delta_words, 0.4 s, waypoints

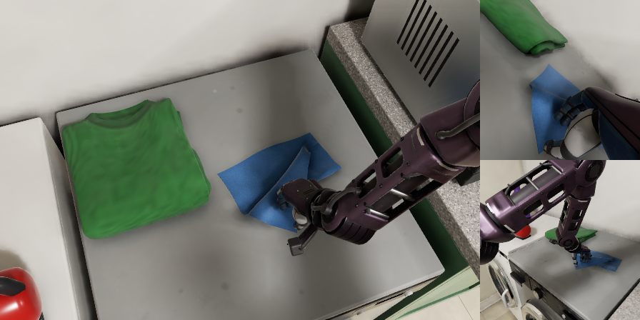R 126 757 334, 0 100 0, -44 0 90, 29, tips 12 18 105, 18 60 105, 3 60 105, -10 61 102, -23 62 92. Camera 781, 4 86 51, 100 -4 0

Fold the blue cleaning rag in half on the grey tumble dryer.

R down 14 near 1 tipaway 0 open 1t500500500i500500500m500500500r500500500l500500500
